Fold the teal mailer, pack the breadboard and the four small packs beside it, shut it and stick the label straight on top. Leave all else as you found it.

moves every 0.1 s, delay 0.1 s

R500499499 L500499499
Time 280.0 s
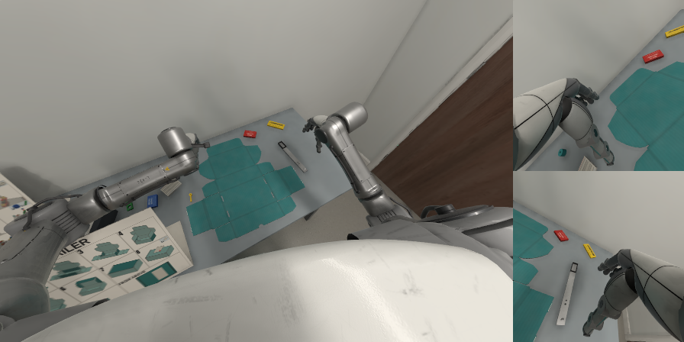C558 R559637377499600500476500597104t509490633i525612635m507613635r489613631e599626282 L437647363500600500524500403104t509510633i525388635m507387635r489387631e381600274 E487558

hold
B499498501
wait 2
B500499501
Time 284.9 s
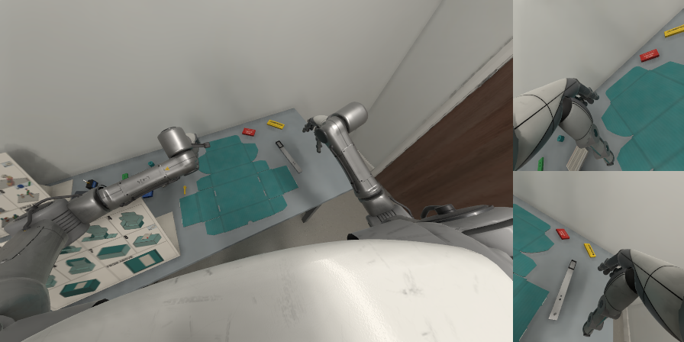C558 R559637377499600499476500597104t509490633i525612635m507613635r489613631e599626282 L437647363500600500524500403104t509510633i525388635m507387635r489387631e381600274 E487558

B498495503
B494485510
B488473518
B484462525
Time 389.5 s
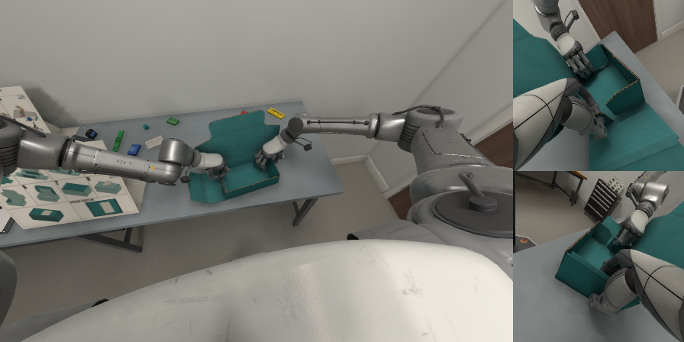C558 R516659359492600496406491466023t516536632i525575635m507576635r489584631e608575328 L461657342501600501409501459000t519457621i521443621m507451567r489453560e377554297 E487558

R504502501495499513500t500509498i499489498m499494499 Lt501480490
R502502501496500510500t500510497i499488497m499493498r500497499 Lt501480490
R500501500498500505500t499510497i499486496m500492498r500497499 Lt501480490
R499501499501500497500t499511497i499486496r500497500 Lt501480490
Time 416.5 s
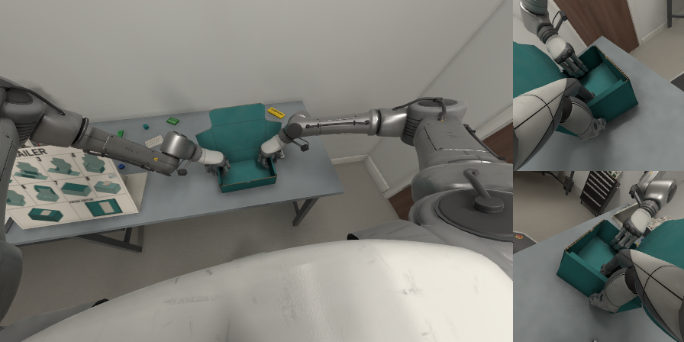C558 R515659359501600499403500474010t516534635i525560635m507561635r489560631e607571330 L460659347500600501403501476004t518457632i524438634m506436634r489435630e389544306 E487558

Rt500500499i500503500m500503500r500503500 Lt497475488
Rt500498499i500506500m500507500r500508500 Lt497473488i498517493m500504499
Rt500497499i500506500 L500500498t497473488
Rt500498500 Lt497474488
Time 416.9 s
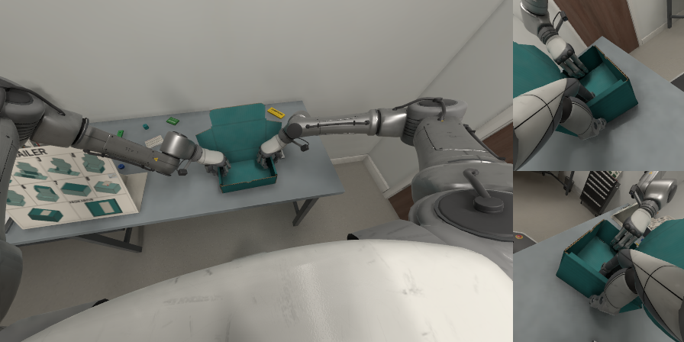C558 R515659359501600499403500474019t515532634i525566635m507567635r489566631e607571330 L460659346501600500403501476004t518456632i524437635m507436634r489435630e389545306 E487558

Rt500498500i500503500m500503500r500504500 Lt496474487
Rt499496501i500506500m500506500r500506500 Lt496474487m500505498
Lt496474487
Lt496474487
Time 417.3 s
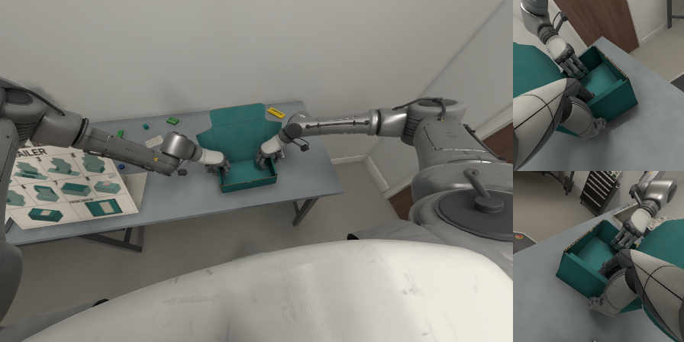C558 R515659359501600499403500474028t515528634i525572635m507573635r489573631e607571330 L460659346501600501403501476004t518456632i524437635m507436634r489435630e389545306 E487558

Lt496474487
Lt496474487
R500493499 Lt496474487
R500475499 Lt495474487
R499458499e506475503 Lt495474487
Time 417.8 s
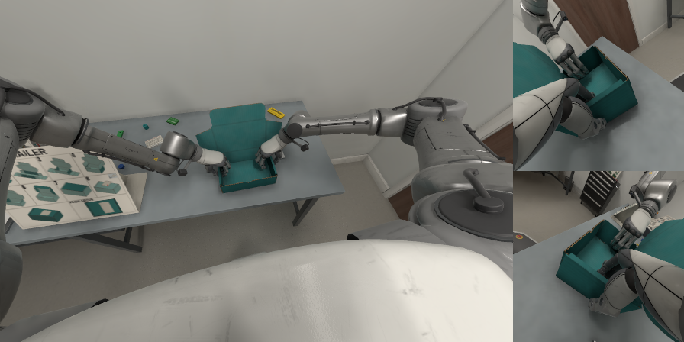C558 R515658359501600499403500474032t515526634i525574635m507575635r489575631e607571330 L460659346501600501403501476004t518456632i524437635m507436634r489435630e389545306 E487558

R499452499e507471503 Lt495474488
R498456498500501500500t500501500i500499500m500499500e506476502 Lt495474487
R495470495500506501500e505485500 Lt495474487
R492483493500511501500t500502500i500499500m500498500r500499500e506494497 Lt495474487
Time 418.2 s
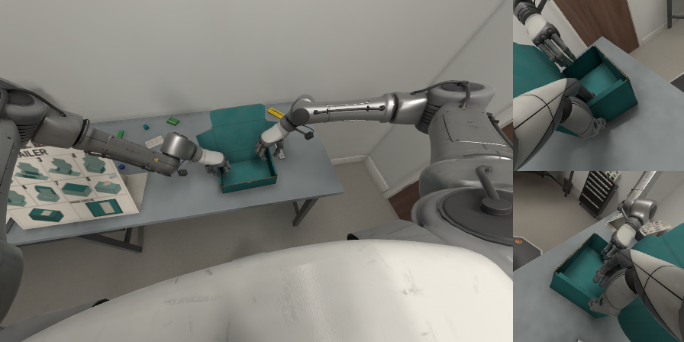C558 R515640359500600500403500475031t515527634i525574635m507574635r489575631e611560330 L460660346501600500403501476004t518456632i524437635m507436634r489435630e389545306 E487558

R490493491501514502500t500505499i500499500m500499500e504503496 Lt495474487
R488498489501516503500t500501500i500501500r500500501 Lt495474488
R487499488501517503500t500501500i500501500r500498500 Lt495474488
R488499488502517503500t500504500i500498500m500498500r500497500 Lt494474487
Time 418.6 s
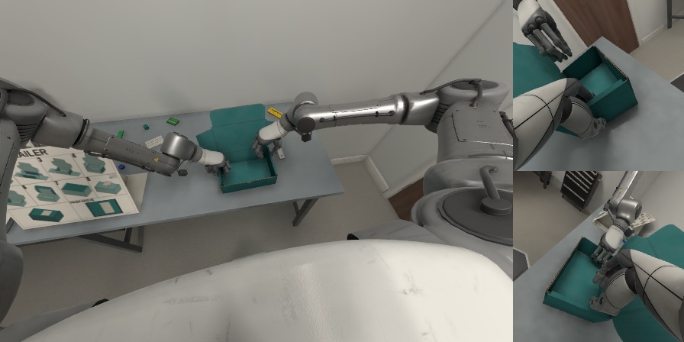C558 R511636356498600501400498494027t515530634i525573635m507573635r489574631e614560328 L460660346501600500403501476004t518456632i524437635m507436634r489435630e389545306 E487558

R487499488502516503500t500501500i500499500 Lt494474487
R487500488502516503500i500499500m499500500r500498500 Lt494474487
R487500489502516502500t500504499i500498500m500499500 Lt494474487
R488500489502517502500t500501500i500499500m500498500r500498500 Lt494474488m499504499
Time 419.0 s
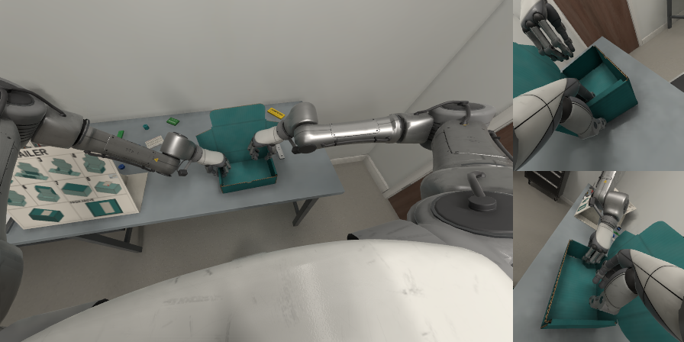C558 R505636351495600503402494518025t515531634i525573635m506571635r489571631e616571323 L460660346501600500403501476004t518456632i524437635m507436634r489435630e389545306 E487558

R488500488502517503500t500499500i500501500m501500500 Lt494474488
R488500488502516503500t500505499i500497499m500498499r500498500 Lt494474487
R488500489502516502500t500501500i500498500m500498500 Lt494474487
R487499489501517502500t500501500i500497500m500497500r500498500 Lt493474487
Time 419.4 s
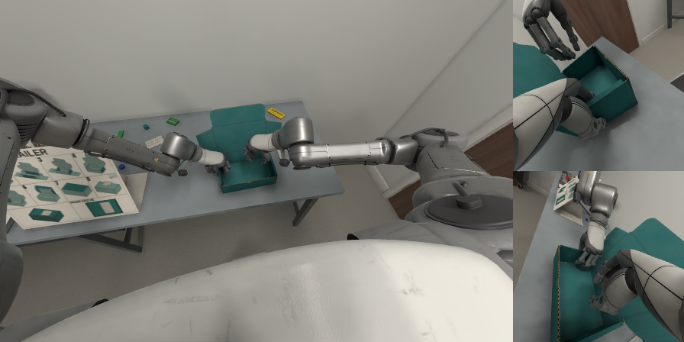C558 R500636347492599507409490541021t516533634i525571635m507570635r489569631e613586318 L460660346501600500403501476004t518456632i524437635m506436635r489435630e389545306 E487558

R487500489501517502500t500499501i500497501 Lt493474487
R487500489502516502500t500503500i500499500r500498500 Lt493474487
R487500488502516502500t500499500r499500500e476530491 Lt493474487
R487499488502517501500t500501500i500497500m500497500r500498500 Lt493474487
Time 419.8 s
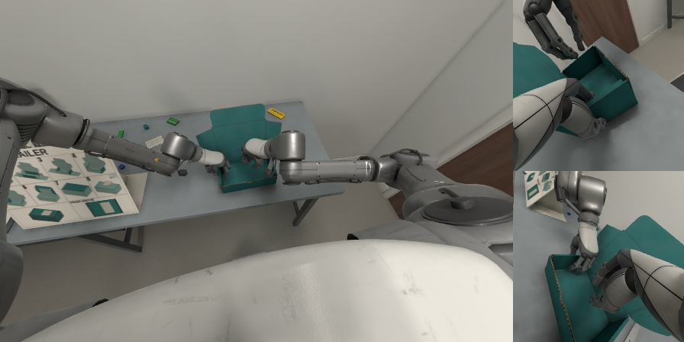C558 R495635343491599510423486562016t516535634i525568635m507567635r489567631e606601313 L460660346501600500403501476004t518456632i524437635m506436635r489435630e389545306 E487558

R487500488502517501500t500503499i500497500m500499500 Lt493474487
R486501488502518502500t500499500i500501500r500499500 Lt493474487
R483502487501518502500t500501500i500499500m500498500r500499500 Lt492475487i498518492
R481502487501517501500t500503500i499497500m500499500r500497500 Lt492475487
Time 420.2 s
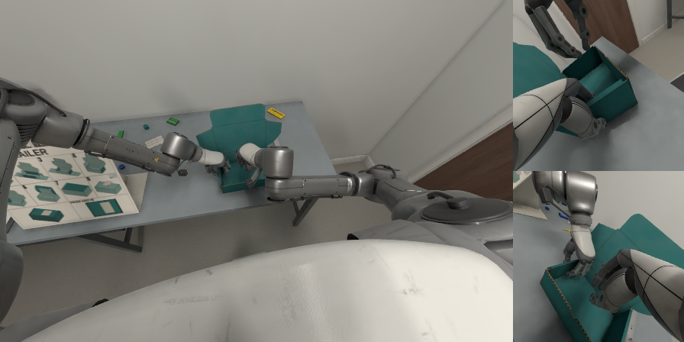C558 R489635339490598515442482579013t516536633i525566635m507566635r489565631e594614308 L460660346501600500403501477004t518456632i524437635m506436635r489435630e389545306 E487558

R480503488501514501500t500498500i500501500m500500501r500499500 Lt492475487
R480504489502511500500t500500501i500498500m500498500r500497500e465515494 Lt492474488i497517493
R479506490501507500500t500502501i500496500m500496500e470510497 Lt492474488
R477507492m500494500r500496500e472508498 Lt492474488
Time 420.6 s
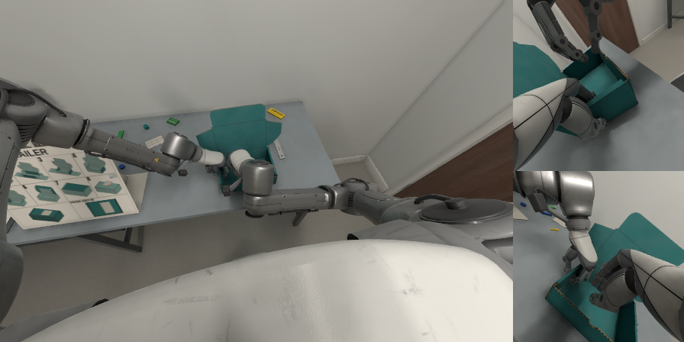C558 R481637334491598518460480590013t516536634i525566635m507565636r489563631e578623303 L460660347501600501403501476004t518456632i526437635m506436634r489435630e389545306 E487558

R471511492500501500500t501506500i500495500m500495500r500495500e470507498 Lt492474488i496517493
R470511492t501506500i500495500m500495500r500495500e471505499 Lt492474487
R481507494t501506500i500495500m500495500r500496500 Lt492474487
Rt501506498i500496499m500498499 Lt492474487i497519492m500505498
